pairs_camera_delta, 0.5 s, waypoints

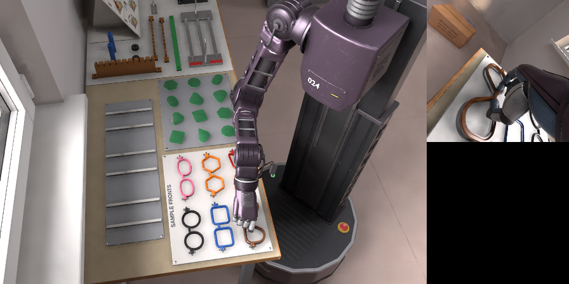R 91 224 1202, -10 63 77, 7 78 -62, 9, tips 15 23 91, 15 53 92, 6 37 57, -8 35 51, -18 34 46. Base. Camera 1119, 1 -58 -82

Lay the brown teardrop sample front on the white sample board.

position x=+0 y=+3 z=+4 rotation rx=+0.0 ry=+0.0 rz=+0.1 grip=-2 thumb thumb_x=+1 thumb_y=+0 thumb_z=-1 index index_x=+0 index_y=-2 index_z=+0 middle middle_x=+0 middle_y=+0 middle_z=+0 ring ring_x=+0 ring_y=+0 ring_z=+0 little little_x=+1 little_y=+0 little_z=-1 | base forward=+0 left=+0 turn_left=+0.0
